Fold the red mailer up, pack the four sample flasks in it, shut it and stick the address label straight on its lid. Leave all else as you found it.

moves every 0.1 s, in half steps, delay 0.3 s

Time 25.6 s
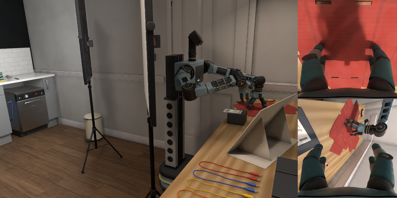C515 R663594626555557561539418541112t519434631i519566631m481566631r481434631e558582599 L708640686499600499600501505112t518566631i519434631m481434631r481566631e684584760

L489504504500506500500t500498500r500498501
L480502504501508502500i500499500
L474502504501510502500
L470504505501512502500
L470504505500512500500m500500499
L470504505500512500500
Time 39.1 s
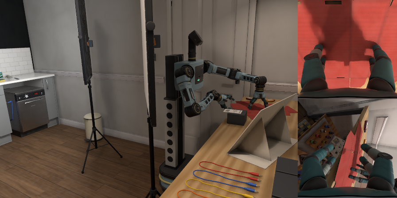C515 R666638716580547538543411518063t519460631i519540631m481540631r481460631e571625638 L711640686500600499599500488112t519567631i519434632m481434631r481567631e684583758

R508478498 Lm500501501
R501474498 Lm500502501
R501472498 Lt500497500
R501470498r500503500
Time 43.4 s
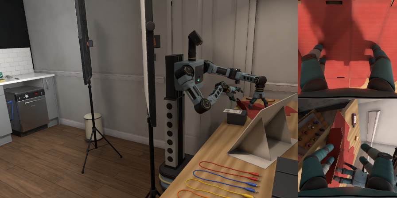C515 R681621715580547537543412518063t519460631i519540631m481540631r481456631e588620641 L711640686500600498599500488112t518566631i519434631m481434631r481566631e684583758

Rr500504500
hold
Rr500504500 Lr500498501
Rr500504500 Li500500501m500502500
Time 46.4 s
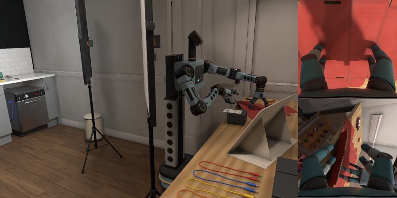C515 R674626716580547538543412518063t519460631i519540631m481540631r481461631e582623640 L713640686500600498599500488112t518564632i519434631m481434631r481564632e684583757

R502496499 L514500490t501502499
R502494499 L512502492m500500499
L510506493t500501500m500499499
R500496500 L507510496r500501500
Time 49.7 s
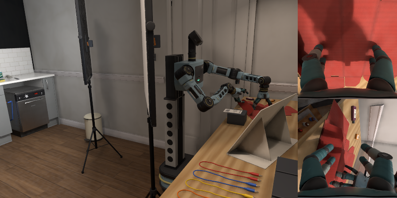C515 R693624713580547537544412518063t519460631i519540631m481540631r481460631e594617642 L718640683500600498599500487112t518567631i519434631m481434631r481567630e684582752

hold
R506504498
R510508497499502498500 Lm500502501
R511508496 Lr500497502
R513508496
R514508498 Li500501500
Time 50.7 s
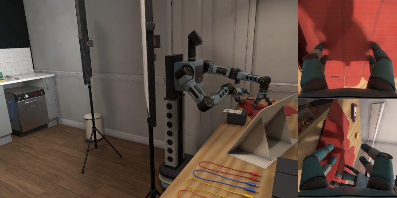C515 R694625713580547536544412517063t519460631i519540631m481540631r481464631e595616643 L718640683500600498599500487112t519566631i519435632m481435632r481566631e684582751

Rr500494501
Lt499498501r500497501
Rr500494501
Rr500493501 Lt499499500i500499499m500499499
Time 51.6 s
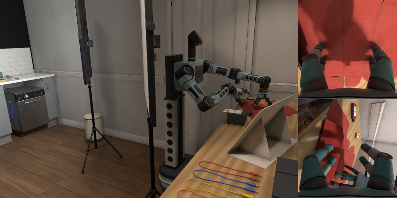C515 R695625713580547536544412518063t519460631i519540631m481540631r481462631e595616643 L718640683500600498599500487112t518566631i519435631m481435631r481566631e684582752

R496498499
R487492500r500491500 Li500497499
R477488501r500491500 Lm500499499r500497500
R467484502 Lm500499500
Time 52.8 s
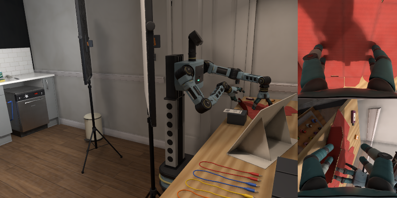C515 R684621714581547536543412518063t519460631i519540631m481540631r481454631e590619641 L718640683500600499599500487112t519566631i519434632m481434631r481566631e684582752

Lr500499501
Lm500499500
Li500499499
hold
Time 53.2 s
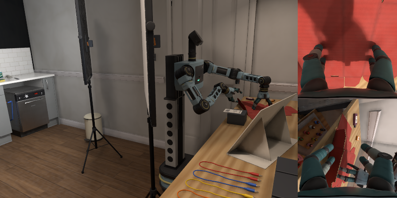C515 R680623715581547536543411518063t519460631i519540631m481540631r481459631e586621641 L718640683500600499599500487112t519566631i519434632m481434631r481566631e684582752

R498500499t500505500i500495500m500495500r500506500 L496508501t500494500i500505499m500506500r500494500
R493496492500498500500r500511500 L496502501t500488500i500512500m500512500r500488500
R487490483501496502500t500505500i500495500m500495500 L496494501i500512500
R479484473501494502500t500505500i500495500m500495500r500505500 L496482501t500488500i500513500m500513500r500488500
R475482466499492502500t500505500i500495500m500495500r500503500 L496474501t500488500i500512500m500512500r500488500
R471480461499492502500t500503499r500505499 L496466501t500488500i500512500m500512500r500489500
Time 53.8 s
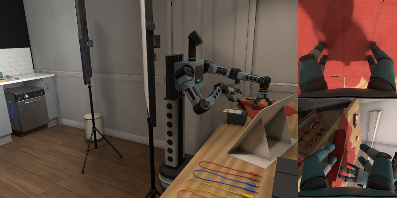C515 R679623714580547537543412518056t519464631i519536631m481536631r481466631e586621640 L718640683500600498599500487104t519559631i519439631m481439631r481561631e684582752

R468480456499492502500t500509498i500486497m500486497r500515496 L496466501t500488500i500513500m500512500r500488500
R468476451499492502500t500504500i500495499m500495499r500505499e477470440 L498466501t500488500i500513500m500512500r500488500
R467474447499490502500t500499501i500501500m500501500r500496501e476464434 L498466499t500488500i500512500m500512500r500489500
R465472442499488502500 L498466499t500495500i500505500m500510500r500489500
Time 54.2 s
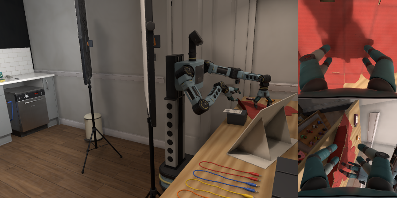C515 R675619708578548540544412520042t519470630i519529631m481529631r481474630e583618632 L717636683500600498599500487071t519543631i519456631m481455631r481546631e685580753

R464468436498486501500r500494501 L494468502t500496500i500505500m500505500r500495500
R462464430498484501500t500499500 L487468504500502500500i500504500m500504500r500495500
R462460424500484500500 L477470507t500489498i500516497m500514497r500486497
R463458419500482500500 L466470511t500499500i500502500m500502500r500498500
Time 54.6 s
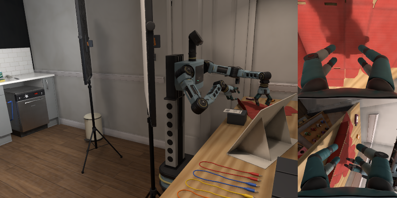C515 R669615698574549545543413524043t519470631i519529631m481529631r481471631e577612621 L717630683500600498599500487052t519533631i519465631m481466631r481534631e685578753

R464458417500482500500 L459472515500502500500
R468462416500482500500 L451476517
R473468418500482500500 L446482516501502502500
R484478421502480499500 L444488515501502502500
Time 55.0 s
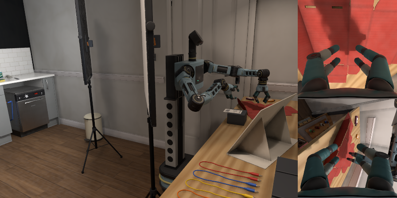C515 R663609687570550551541413528044t519470631i519530631m481530631r481470631e570604611 L714626684500600498599500486039t519528631i519473630m481473630r481527630e686577755

R497488421502478499500 L444494515
R520500414503476497500 L441498514
R540512404505474496500 L440500514
R560520396505474496500 L437500513
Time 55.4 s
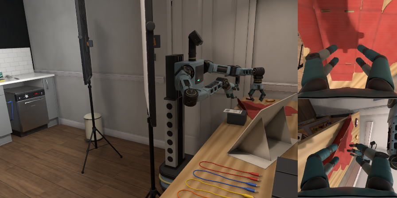C515 R659604672563550559538413533044t519470631i519530631m481530631r481470631e558591602 L704623687500600498599499485046t519531631i519469631m481469631r481531631e686577761

R572528392505474496500 L436500511
R580532394505476494500 L436500511
R582536400505478494500 L436500509
R581536410503482495500 L440500510
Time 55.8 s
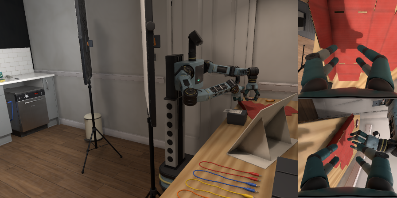C515 R666607657555548568532412535044t519470631i519530631m481530631r481470631e559591602 L695623688500600498599499485046t519531631i519469631m481469631r481531631e686578764

R575532423501486498500 L449500509
R552520451499490498500 L464500507
hold
R506504494498500501500
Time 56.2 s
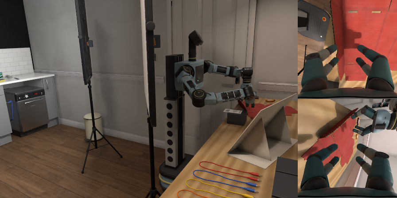C515 R681613639546543577524410536044t519470631i519530631m481530631r481470631e579595608 L684623690500600498599499485046t519531631i519469631m481469631r481531631e686580767

hold
R498500501
hold
hold
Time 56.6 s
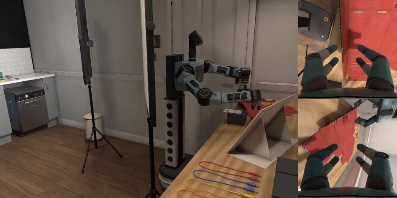C515 R684614636545543578523410536044t519470631i519530631m481530631r481470631e584594610 L682623690500600498599500485046t519531631i519469631m481469631r481531631e686580767

hold
R499498504 L499500502
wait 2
L499498502
hold
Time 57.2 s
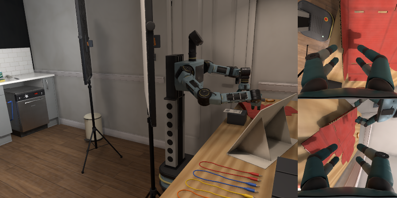C515 R684614636545543578524410537044t519470631i519530631m481530631r481470631e584594610 L682623690500600499599500485046t519531631i519469631m481469631r481531631e686580767

hold
L499508502
L497520503
L494530502
L494536502
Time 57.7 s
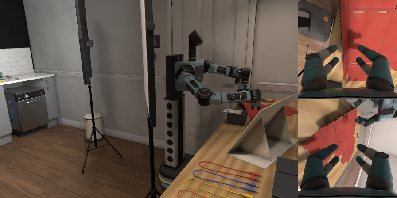C515 R684614636545544578524410537044t519470631i519530631m481530631r481470631e584594610 L682623691500600498599500485046t519531631i519469631m481469631r481531631e686580767

L492540502
L492540500
L492538500
L492532502
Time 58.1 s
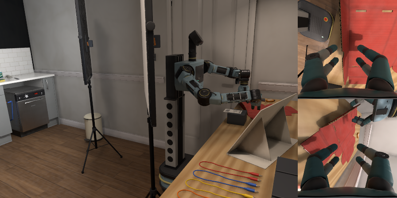C515 R684614636545544578524410537044t519470631i519530631m481530631r481470631e584594610 L681629691499600499599500485046t519531631i519469631m481469631r481531631e685582767

L494520502
hold
hold
hold
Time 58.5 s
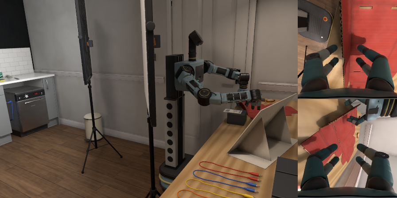C515 R684614636545544578524410537044t519470631i519530631m481530631r481470631e584594610 L681634691499600499599500485046t519531631i519469631m481469631r481531631e685584768

hold
Lt500495500i500505500m500505500r500495500
hold
Lt500495500i500505500m500505500r500495500
Lt500495500i500505500m500505500r500494500
Lt500494500i500505500m500505500r500494500
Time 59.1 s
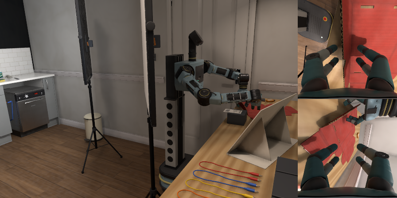C515 R684614636545544578524410537044t519470631i519530631m481530631r481470631e584594610 L680635691500600499599500485042t519529631i519471631m481471631r481529631e684585768

Lt500495500i500505500m500505500r500494500
Lt500494500i500505500m500505500r500494500
Lt500494500i500505500m500505500r500494500
Lt500494500i500505500m500505500r500494500
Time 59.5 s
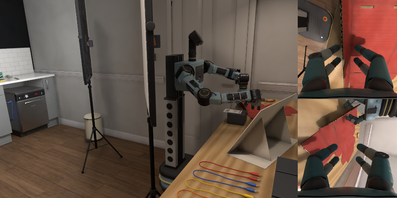C515 R684614636545544578524410537044t519470631i519530631m481530631r481470631e584594610 L680635691500600499599500485031t519523631i519476631m481476631r481524631e684585768

Lt500494500i500505500m500505500r500494500
Lt500494500i500505500m500505500r500494500
Lt500494500i500505500m500505500r500494500
Lt500494500i500505500m500505500r500494500
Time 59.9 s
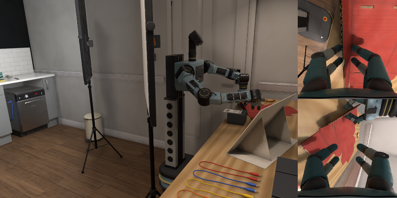C515 R684614636545544578524410537044t519470631i519530631m481530631r481470631e584594610 L680635691500600499599500485017t519515631i519482631m481482631r481516631e684585768

Lt500494500i500505500m500505500r500494500
Lt500495500i500505500m500505500r500494500
Lt500499500i500505500m500505500
Lt500494497i500508497m500508496r500492496
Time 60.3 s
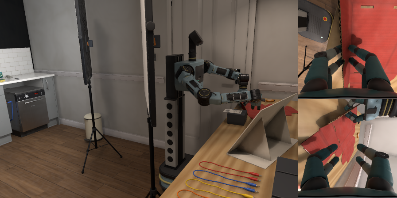C515 R684614636545544578524410537044t519470631i519530631m481530631r481470631e584594610 L680635691500600499599500485006t519509631i519487631m481487631r481510631e684585768

Lt500484491i500523487m500523487r500477486
Lt500475484i500534476m500535475r500466474
Lt500474482i500537472m500537472r500464471
Lt500475483
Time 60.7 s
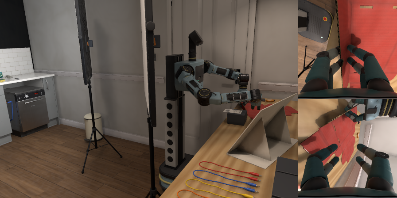C515 R684614636545544578524410537044t519470631i519530631m481530631r481470631e584594610 L680635691500600498599500485000t519506631i519490631m481490631r481506631e684585768

hold
Lt500476484
hold
L499500502
L495500506500504500500
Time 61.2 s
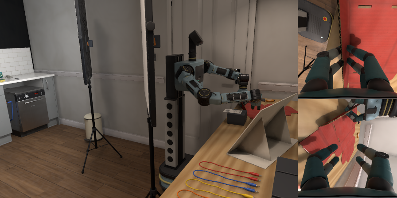C515 R684614636545544578524410537044t519470631i519530631m481530631r481470631e584594610 L680635691500600498599500485000t519504630i519491631m481492631r481504630e684585768

L492500507500506500500
L488498510500508500500
L485498513500510500500
L482498516500512500500
L480500517500514500500
L478500517500516500500
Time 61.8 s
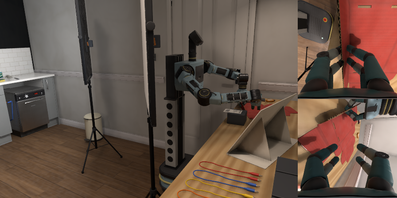C515 R684614636545544578524410537044t519470631i519530631m481530631r481470631e584594610 L679635692500600498598500482000t519504630i519491631m481492630r481504630e684585769

L476500518500516500500
L477498520501516502500
L475498522501516502500
L473498523501516502500
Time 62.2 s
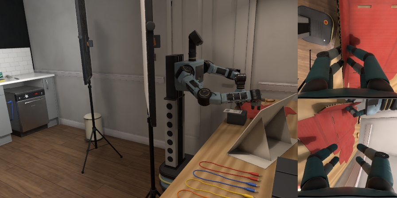C515 R684614636545544578524410537044t519470631i519530631m481530631r481470631e584594610 L676635694500600498597500474000t519504630i519491631m481492630r481504630e684585771

L472498523500516500500
L472500525500516500500
L472500525500516500500
L473502527500516500500
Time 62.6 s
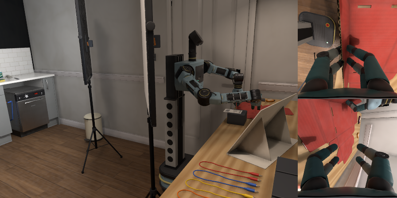C515 R684614636545544578524410537044t519470631i519530631m481530631r481470631e584594610 L672635698499600498594500465000t519504630i519491631m481492631r481504630e684585774

L473502527501516502500t500477485i500537471m500537472r500466473
L473500527502514501500
L475500527502514501500
L476500524500512500500
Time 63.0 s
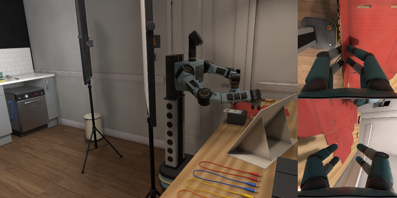C515 R684614636545544578524410537044t519470631i519530631m481530631r481470631e584594610 L667635703500600498590499456000t519504630i519491631m481492631r481504630e683584778

L479498519500510500500
L485498513
hold
hold
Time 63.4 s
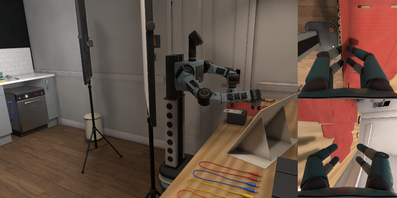C515 R684614636545544578524410537044t519470631i519530631m481530631r481470631e584594610 L663635707499600498586500449000t519504630i519491631m481492631r481504630e683584782

hold
R501504504 L497500503499500498500
R506510505 L497502503
R511516507 L495504504496500495500
R512520507501500498500 L495504504496500493500
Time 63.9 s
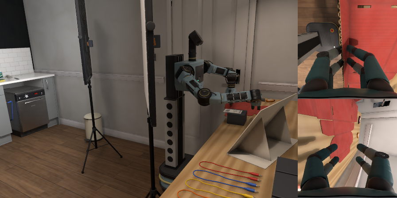C515 R684615636545544578524410537044t519470631i519530631m481530631r481470631e584594610 L662635707499600498586500448000t519504630i519491631m481492631r481504630e682584782

R511524509 L493506504496500493500
R510528512 L493506504496500493500
R508530512502498499500 L493508504496500493500
R506530513 L493508504495500491500
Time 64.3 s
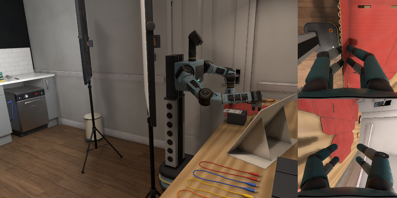C515 R687618637545543578523410536044t519470631i519530631m481530631r481470631e586596612 L662635708503600496586496448000t519504630i519491631m481492631r481504630e682584783

R504530513504500499500 L493510504495500491500
R502530512 L495508504495500491500t500478486i500537470m500537471r500466474
R498528513503500497500 L495508504496500493500
R496526514 L495508504496500493500
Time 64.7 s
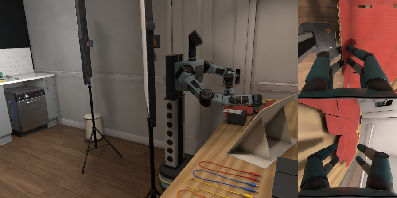C515 R688622639544542579522409535044t519470631i519530631m481530631r481470631e588597614 L661636708507600494585491449000t519504630i519491631m481492631r481504630e682585784

R493522512503500497500e497508503 L495508504496500493500
R495518510
R495512506
hold
